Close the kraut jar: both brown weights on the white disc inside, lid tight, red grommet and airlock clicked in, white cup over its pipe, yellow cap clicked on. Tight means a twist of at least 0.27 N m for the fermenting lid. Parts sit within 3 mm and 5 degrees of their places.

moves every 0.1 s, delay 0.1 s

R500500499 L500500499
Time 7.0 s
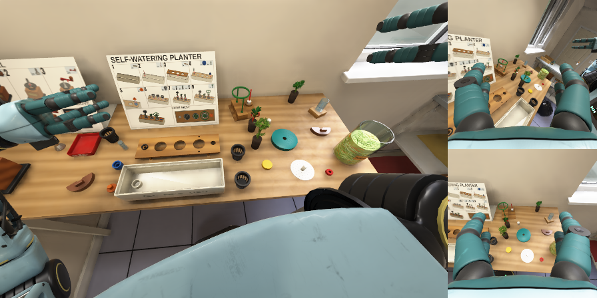C558 R572524309488550586599500513112t519434631i519566631m481566631r481434631e622558252 L438550309580507560557460428112t519566631i519434631m481434631r481566631e405605228

B499498495
B497493481
B494486463
R504500498 B492480448
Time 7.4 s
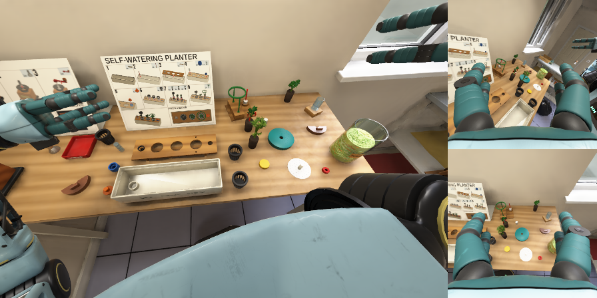C558 R572524309489550586599499513112t519434631i519566631m481566631r481434631e624558252 L438551309580507559557459428112t519566631i519434631m481434631r481566631e407605228

B490476439
B489476436
B490478441
B492482452
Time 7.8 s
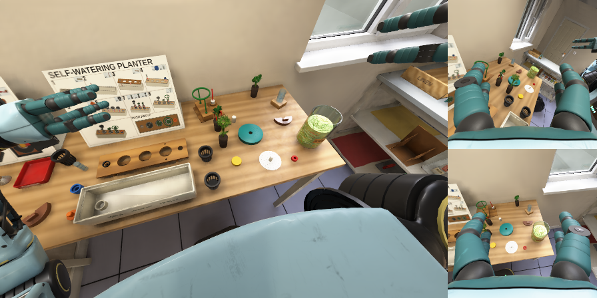C558 R572524309488550586599500513112t519434631i519566631m481566631r481434631e621558251 L438550308580507559557460428112t519566631i519434631m481434631r481566631e404605227

B495488468
hold
hold
hold
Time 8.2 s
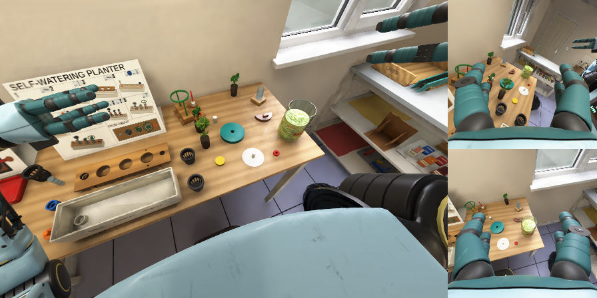C558 R572524309488550586599500513112t519434631i519566631m481566631r481434631e621558252 L437550308580507560557460428112t519566631i519434631m481434631r481566631e404605228

hold
hold
hold
hold
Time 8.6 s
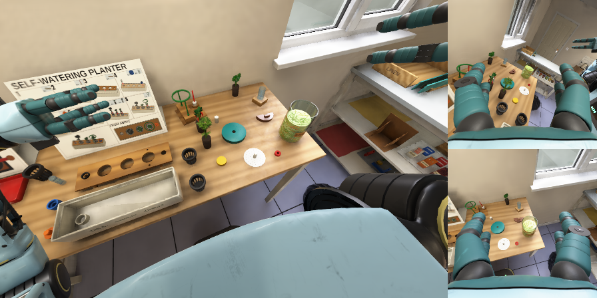C558 R572524309488550586599500513112t519434631i519566631m481566631r481434631e622558252 L438551309580507560557460428112t519566631i519434631m481434631r481566631e405605228

hold
R497499499t500501500i500499500m500499500r500501500
R488497504499497500500t500512500i500488500m500488500r500512500
R476495509498494500500
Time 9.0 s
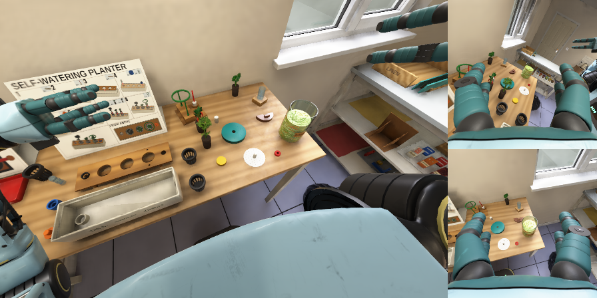C558 R571524309488550586599500514110t519437632i519563632m481563632r481437632e622558253 L438551309580507560557460428112t519566631i519434631m481434631r481566631e405605228

R461494517497489499500t500511500i500489500m500489500r500511500
R448495522496485499500t500511499i500490499m500490499r500510499
R437497527496480498500t500511500i500489500m500489500r500511500
R431504529494475498500t500511500i500489500m500489500r500511500
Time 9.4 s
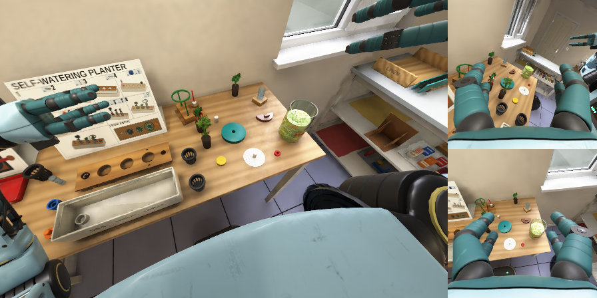C558 R556522316477554581596499528080t519453631i519549631m481549631r481451631e621548268 L438551309580507560557460428112t519566631i519434631m481434631r481566631e405605228

R435521528493470497500t500512500i500489500m500489500r500511500
R445541524493467496500t500512500i500489500m500489500r500511500
R461557517493464496500t500512500i500489500m500489500r500511500
R475565510493462495500t500512500i500488500m500488500r500512500e512510458
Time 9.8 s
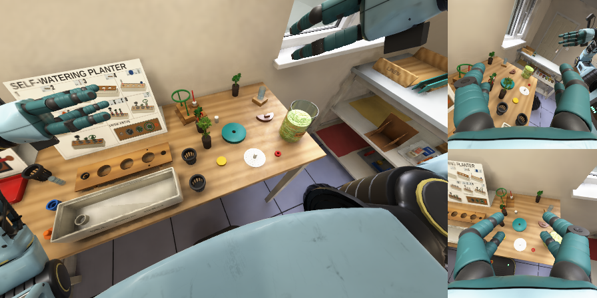C558 R536533324454563563580499560053t519467631i519536631m481536631r481464631e620545274 L438551308580507560557459428112t519566631i519434631m481434631r481566631e405605227

R485568506494461495500t500505500i500488500m500488500r500512500e508510465
R489570506494461494500t500505500i500495500m500495500r500505500
R492572506495461493500i500494500m500494500r500506500
R493574505496461491500t500506499i500493498m500493498r500507498
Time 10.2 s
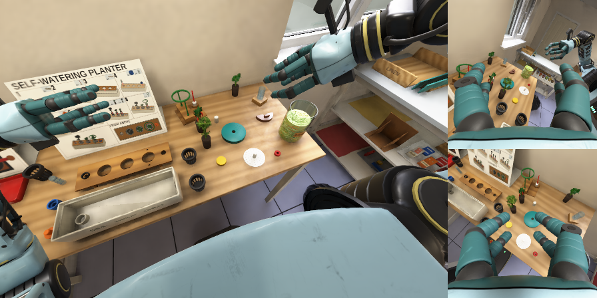C558 R531557327437571533546500589036t519475631i519527632m481527632r481473632e622548267 L438551309580507560557459428112t519566631i519434631m481434631r481566631e405605228

R495578503497461490500t500501499i500498499m500498499r500502499
R496580502498462490500i500499500m500499500r500501500
R497582502499465491500t500499501
R497583502500468491500
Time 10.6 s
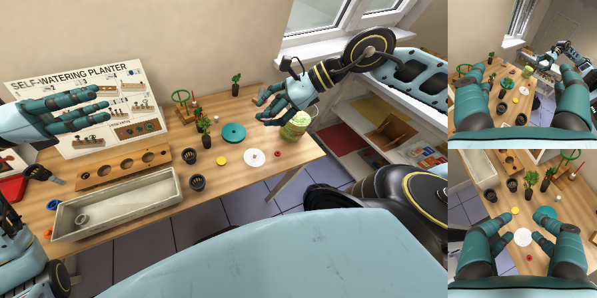C558 R529583328437578503504500600032t519476631i519524631m481524631r481476631e620548275 L438551308580507560557460428112t519566631i519434631m481434631r481566631e405605227

R497581501501473492500
R498577499501477493500
R499567499502482494500
R500555499502486495500
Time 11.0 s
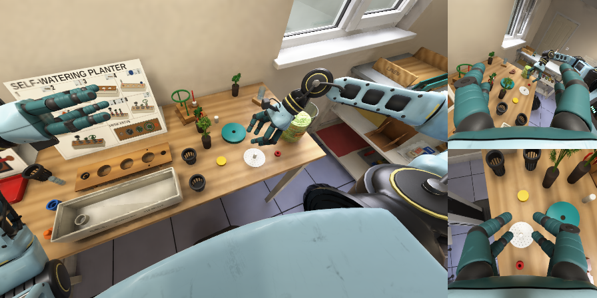C558 R528612327446583485474501596031t519476632i519524631m481524631r481476631e616551286 L438551308580507560557459428112t519566631i519434631m481434631r481566631e405605227

R501535499
R500517499501496498500
hold
hold
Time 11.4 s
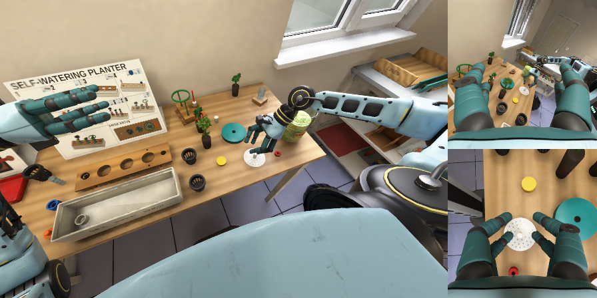C558 R529618327449584482468500595031t519476632i519524631m481524631r481476631e614553290 L438551308580507560557460428112t519566631i519434631m481434631r481566631e405605227

hold
R500499499
hold
hold
R500498498
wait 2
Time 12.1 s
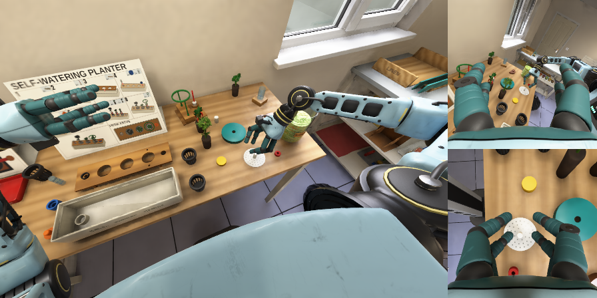C558 R529618327449584483468500595031t519476632i519524631m481524631r481476631e614553289 L438551308580507560557459428112t519566631i519434631m481434631r481566631e405605227

hold
hold
R502506497
R504512496
R505517495500500501500
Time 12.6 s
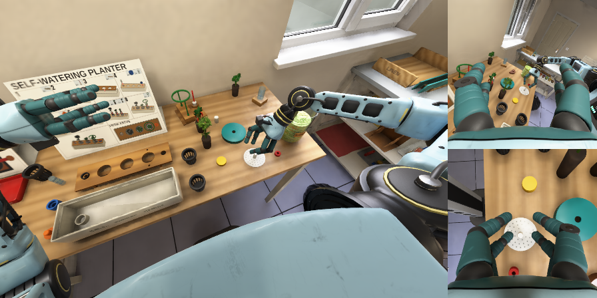C558 R529619327449584482468500595031t519476632i519524631m481524631r481476631e614553289 L438551308580507560557459428112t519566631i519434631m481434631r481566631e405605227

R505518496
R503518497
R502518498
R500515498
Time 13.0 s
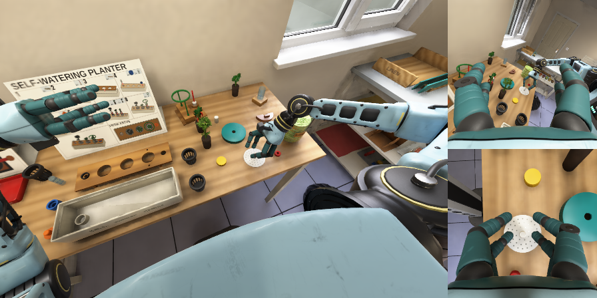C558 R530626326448583482468500595031t519476632i519524631m481524631r481476631e614554289 L438551308580507560557459428112t519566631i519434631m481434631r481566631e405605227

R500511499
hold
hold
hold
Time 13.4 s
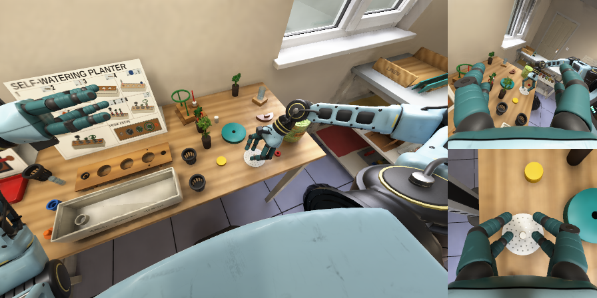C558 R530629326448584482468500595031t519476632i519524631m481524631r481476631e614555290 L438551308580507560557460428112t519566631i519434631m481434631r481566631e405605227

hold
R500500499500501500500t500506500i500495500m500495500r500505500
hold
Rt500506500i500495500m500495500r500505500
Rt500507500i500495500m500495500r500505500
Rt500506500i500495500m500495500r500505500
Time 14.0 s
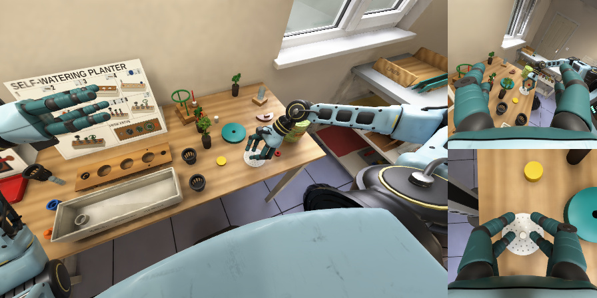C558 R530629326448584483469500595020t519483632i519519631m481519631r481481631e614554290 L438551308580507560557459428112t519566631i519434631m481434631r481566631e405605227

Rt500507500i500495500m500495500r500505500
Rt500507500i500495500m500495500r500505500
Rt500506500i500495500m500495500r500505500
Rt500506499i500495500m500494500r500506500
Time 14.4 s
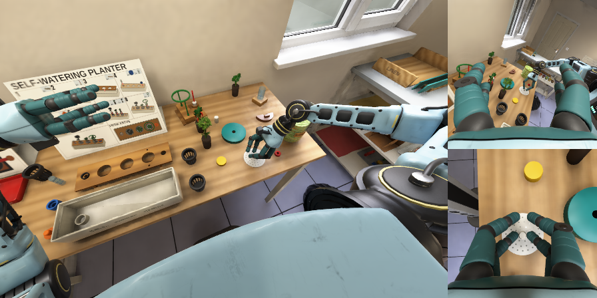C558 R530629326448584483469500595006t519491632i519514631m481514631r481486631e614554290 L438551308580507560557459428112t519566631i519434631m481434631r481566631e405605227

Ri500495500m500499500r500501500
Ri500495500m500500499r500500499
Rt500501500i500494500
Rt500502499i500496498m500493498r500507498
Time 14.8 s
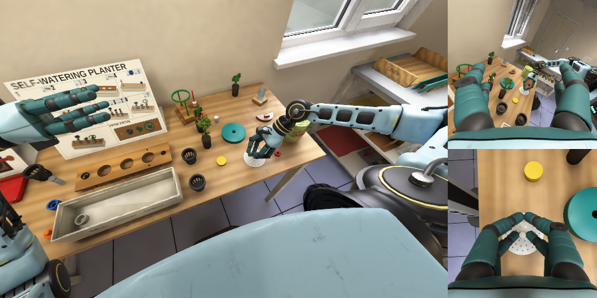C558 R530629326448584483469500595000t519495631i519509632m481514632r481486632e614554290 L438551308580507560557459428112t519566631i519434631m481434631r481566631e405605227

Rt500510495i500486492m500482493r500518493
Rt500518489i500474483m500470484r500530484
Rt500523486i500468477m500464477r500536477
hold
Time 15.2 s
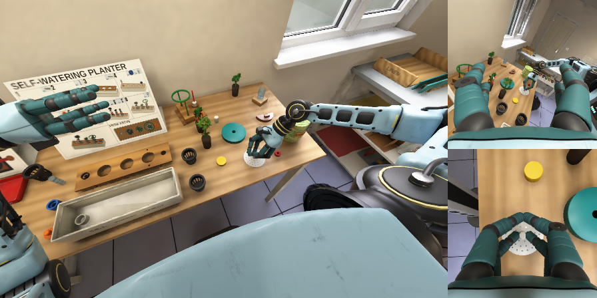C558 R530629326448584483469500595000t519497630i519507630m481512631r481488631e614554290 L438551308580507560557459428112t519566631i519434631m481434631r481566631e405605227

Rt500521487m500465477r500535477
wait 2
R500486499500501500500
R502471500500502500500
R505452503500505500500
R508439506500507499500
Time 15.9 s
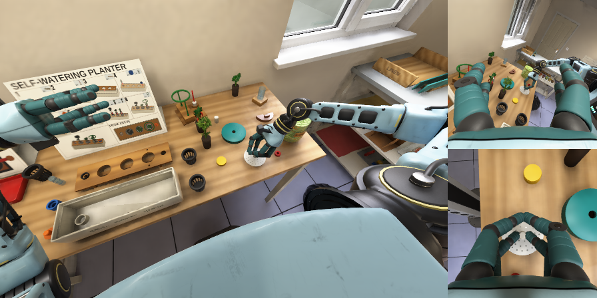C558 R531623326448584484471500596000t519497630i519507630m481512631r481488631e615552287 L438551308580507559557459428112t519566631i519434631m481434631r481566631e405605227

R512428510500511499500
R515422513500514500500e510490479
R522422518500518500500e509494480
R530428525500520500500
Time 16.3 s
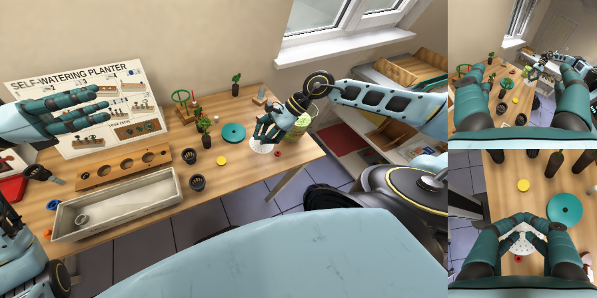C558 R535600330447584491483500599000t519497630i519507630m481512631r481488631e618548280 L438550308580507559557459428112t519566631i519434631m481434631r481566631e405605227

R542445536500521500500
R552465545500520500500
R558482551500518500500
R560493552500515500500
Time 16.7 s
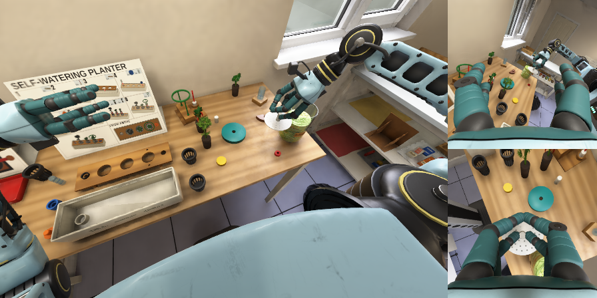C558 R549583343446584503506500600000t519497630i519507630m481512631r481488631e619548277 L438550308580507560557460428112t519566631i519434631m481434631r481566631e405605228

R554497547500512500500
R544499539501509500500
R528500524
R514500512501503499500
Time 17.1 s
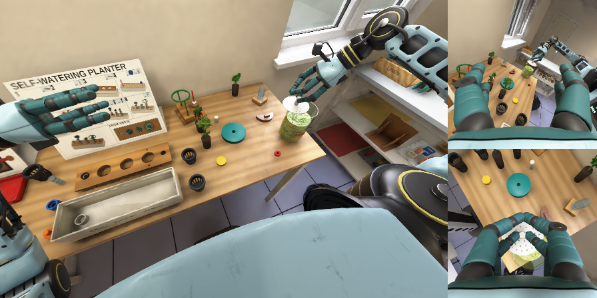C558 R566582359446583510519500598000t519497630i519507630m481512631r481488631e618548280 L438550308580507560557459428112t519566631i519434631m481434631r481566631e405605227

hold
hold
hold
hold
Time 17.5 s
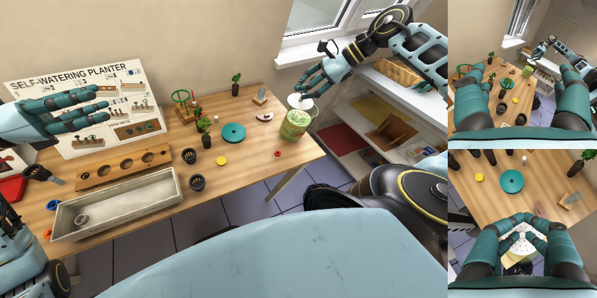C558 R568582360447584511520500598000t519497630i519507630m481512631r481488631e618548281 L438550308580507560557459428112t519566631i519434631m481434631r481566631e405605227

R508502497
R515504495
R518506494
R516507494
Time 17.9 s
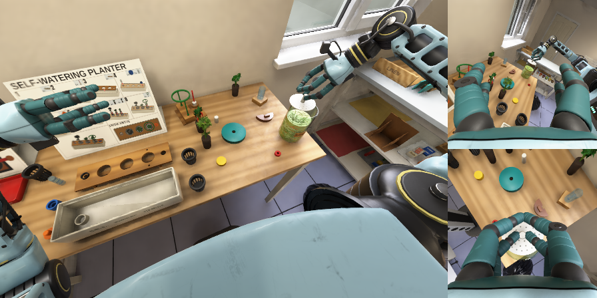C558 R571583359447584511521500598000t519497630i519507630m481512631r481488631e619548279 L438550308580507559557459428112t519566631i519434631m481434631r481566631e405605227

R510508496
R505509498
R501511499
R500513499
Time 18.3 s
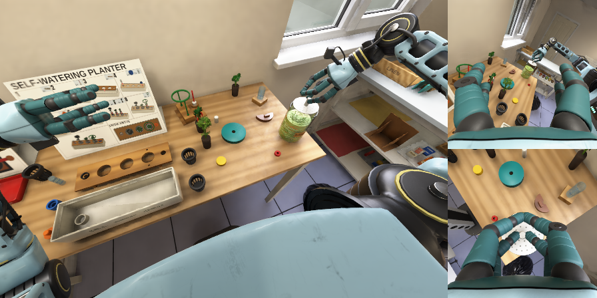C558 R574587359447584511520500598000t519497630i519507630m481512631r481488631e619548278 L438550308580507559557459428112t519566631i519434631m481434631r481566631e405605227

R500516498
R500518498
R500520499
R500522499
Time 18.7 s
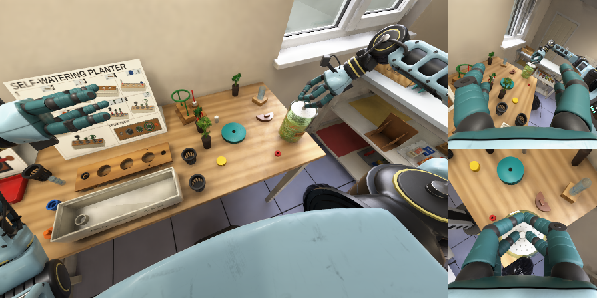C558 R574593359447584511520500598000t519497630i519507630m481512631r481488631e619548277 L438550308580507560557460428112t519566631i519434631m481434631r481566631e405605227

R499521499
R499518498
R499513498
R500509498
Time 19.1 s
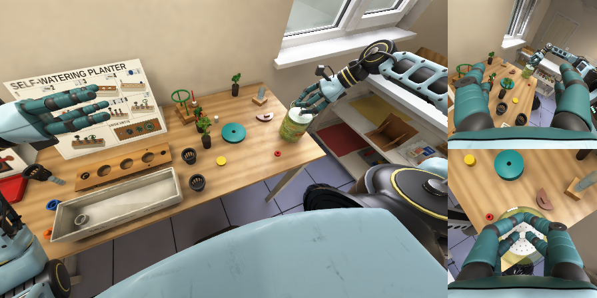C558 R574599359447584511520500598000t519497630i519507630m481512631r481488631e619548277 L438550308580507560557459428112t519566631i519434631m481434631r481566631e405605227

R500505498
hold
hold
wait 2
R499499499500499500500t500520487i500469478
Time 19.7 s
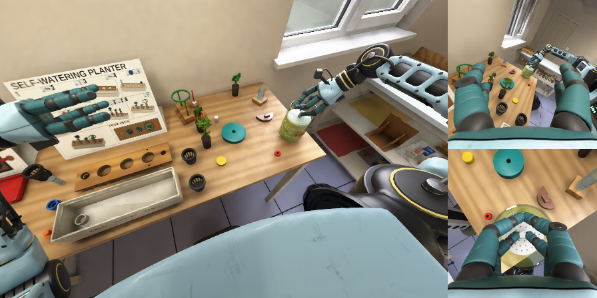C558 R574601359447584511520500598000t519497630i519507630m481512631r481488631e619548277 L438550308580507560557459428112t519566631i519434631m481434631r481566631e405605227

Rt500512492i500478486m500474485r500526485
R499499499501499500500t500495498i500497496m500493495r500507495
Rt500484501i500512500m500507499r500493499
R500498499t500484502i500514502m500509500r500491500
R500495499i500513502m500509500r500490500
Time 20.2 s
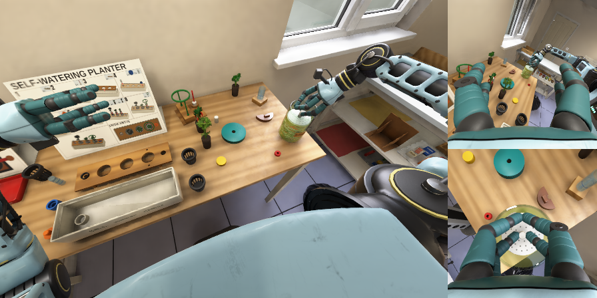C558 R574601359447584511519499598006t519488630i519510629m481515630r481485630e619548278 L438550308580507560557459428112t519566631i519434631m481434631r481566631e405605227

R500486498m500506501r500494501
R498475500499501499500m500502500r500498500
R493465506496505497500
R486463515493510494500m500499500r500501500
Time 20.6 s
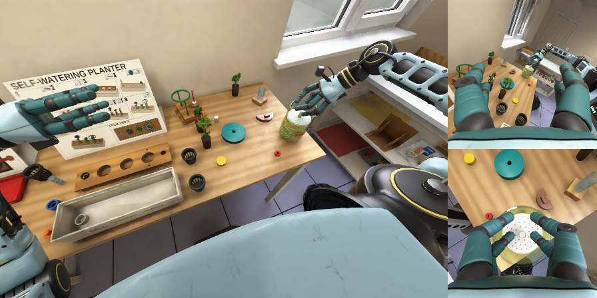C558 R574594359448585511521500598024t519480631i519520631m481521631r481478631e619548278 L438550308580507560557460428112t519566631i519434631m481434631r481566631e405605227

R475479529487518490500
R466500541483526485500
R463518545480532481500e459510567
R464527542480536479500e452507563
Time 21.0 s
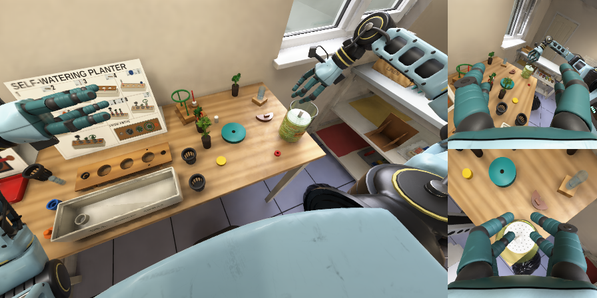C558 R567590369460591507540511591025t519480631i519520631m481521631r481479631e610551296 L438550308580507560557460428112t519566631i519434631m481434631r481566631e405605228

R469532536482538478500
R473537530484539477500
R476546526487539477500
R478553524489537478500
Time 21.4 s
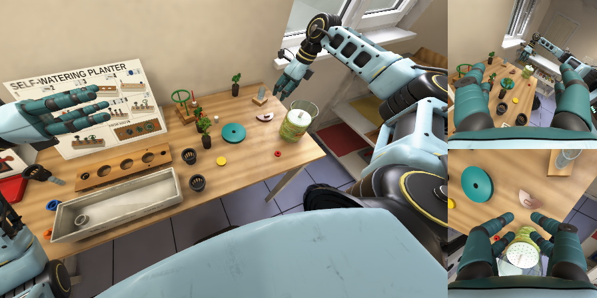C558 R558602381483599497577515563025t519479631i519520631m481520631r481479631e593553313 L438551308580507560557459428112t519566631i519434631m481434631r481566631e405605227

R482554520493531482500
R487548515496523486500
R493532508499514491500
R497517502
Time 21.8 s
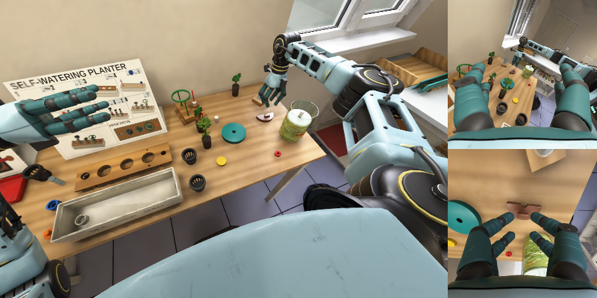C558 R552619387501599490595503532025t519479631i519520631m481520631r481479631e576558320 L438551308580507560557459429112t519566631i519434631m481434631r481566631e405605227

hold
hold
hold
hold
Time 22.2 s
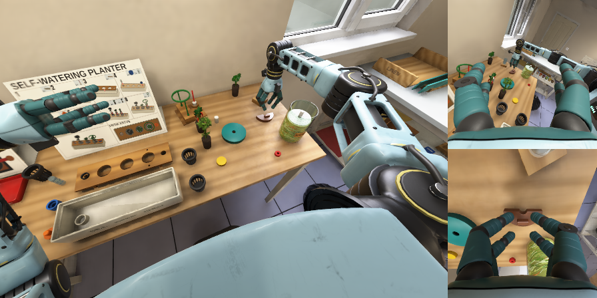C558 R552621388503599490596500529025t519479631i519520631m481520631r481479631e575558321 L438551308580507560557460428112t519566631i519434631m481434631r481566631e405605227

R501511499500501500500t500492500i500509500m500509500r500492500
R501521499
R501526499t500493500i500507500
R500524499500501500500m500503500
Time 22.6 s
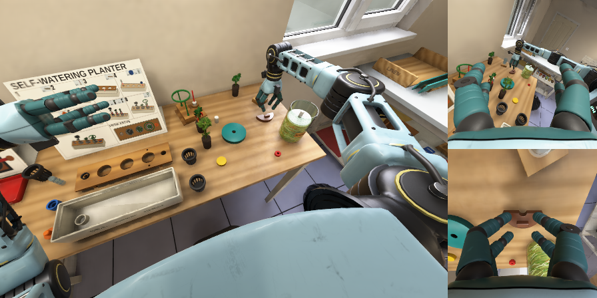C558 R552626388503599490596500528038t519473631i519527631m481527631r481473631e574561321 L438551308580507560557459428112t519566631i519434631m481434631r481566631e405605227

R500517499
R500512498
hold
hold
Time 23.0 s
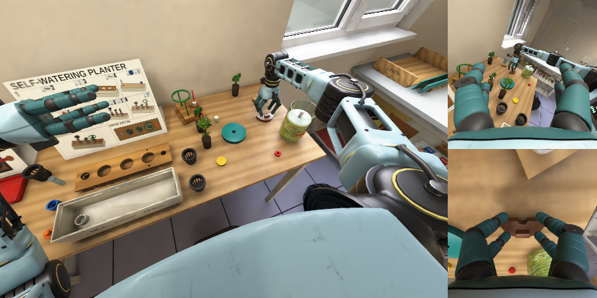C558 R552632388503599490596500527041t519471631i519529631m481529631r481471631e572563321 L438551308580507560557459428112t519566631i519434631m481434631r481566631e405605227

hold
hold
Rt500512500i500488500m500488500r500512500
R500499498500501500500
Rt500513500i500488500m500488500r500512500
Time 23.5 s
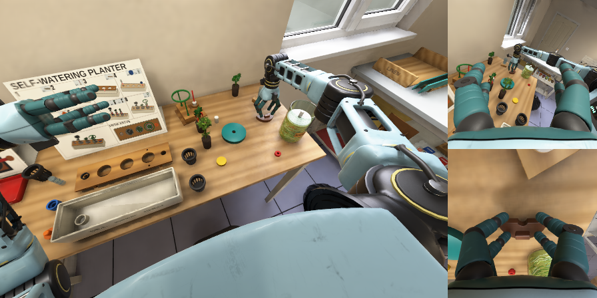C558 R552632388503599490596500527031t519477632i519524631m481524631r481476631e572563321 L438551308580507560557459428112t519566631i519434631m481434631r481566631e405605227

Rt500504499i500495499m500495499r500505499
Rt500508496i500487495m500484494r500515494
Rt500514492i500478488m500473487r500526487
Rt500515493i500477488m500471486r500528486
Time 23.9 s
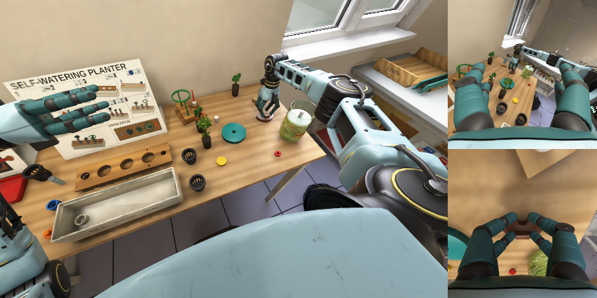C558 R552632388503599490596500526008t519488629i519512629m481520631r481481631e572563321 L438551308580507560557459428112t519566631i519434631m481434631r481566631e405605227

R500499499t500510495m500470485r500529485
Ri500488494
Rt500507497i500489494m500471485r500528486
Rt500506497m500471486
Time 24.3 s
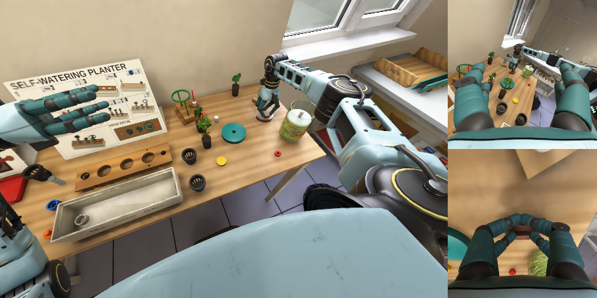C558 R552632388503599490596500526000t519493627i519504625m481519631r481481631e572563321 L438551308580507560557459428112t519566631i519434631m481434631r481566631e405605227

Ri500490494m500472486
Rr500527486
hold
Ri500490495r500527487
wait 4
R500498497m500473487
Rr500526487
Ri500491495
hold
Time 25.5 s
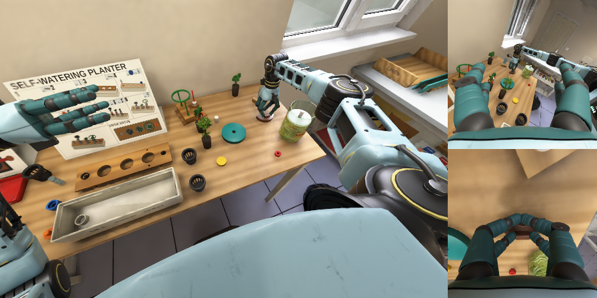C558 R552632388503599490596500526000t519493627i519504625m481519631r481481631e573563321 L438551308580507560557459428112t519566631i519434631m481434631r481566631e405605227

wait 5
R500487498500504500500
R500473499500511500500
R500456499500525500500
R501445498500538500500
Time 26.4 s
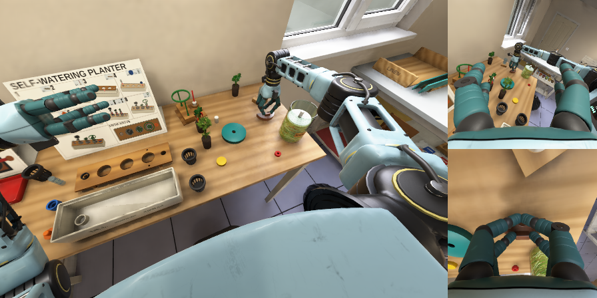C558 R552623388501599490599500510000t519493627i519504625m481519631r481481631e575560321 L438551308580507559557459428112t519566631i519434631m481434631r481566631e405605227

R501441498500550500500
R501442498500557500500
R501447497499561500500
R502452496499562500500
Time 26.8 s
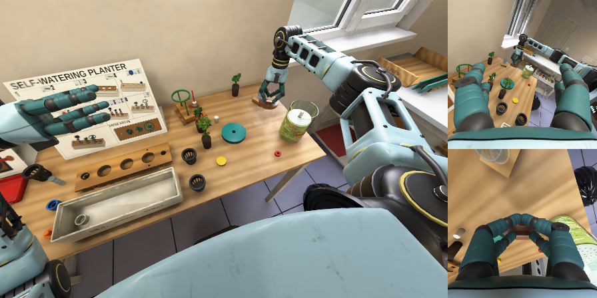C558 R552605388495599491586500449000t519493627i519504625m481519631r481481631e579554320 L438551308580507559557459428112t519566631i519434631m481434631r481566631e405605227

R504456493499562500500
R506459491499562500500
R509463487500562500500
R513467483500562500500e527489485
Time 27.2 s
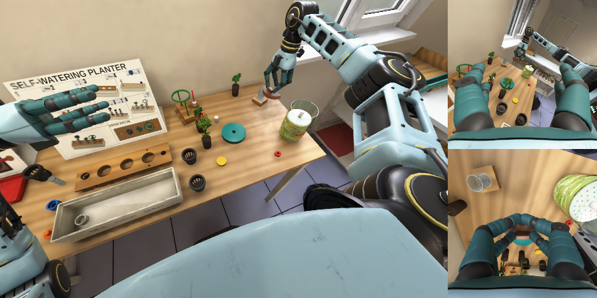C558 R554593386491599496540500408000t519493627i519504625m481519631r481481631e586550317 L438551308580507559557459428112t519566631i519434631m481434631r481566631e405605227

R517473478500562500500
R521479473499561501500
R525486468499561501500
R529492464499561501500
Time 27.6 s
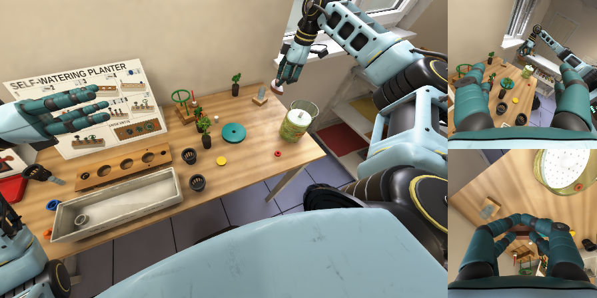C558 R561585377490599505463501407000t519493627i519504625m481519631r481481631e598548309 L438550308580507559557459428112t519566631i519434631m481434631r481566631e405605227

R533496459499561500500
R536500455499559500500
R536503456499551500500
R532504461499542501500
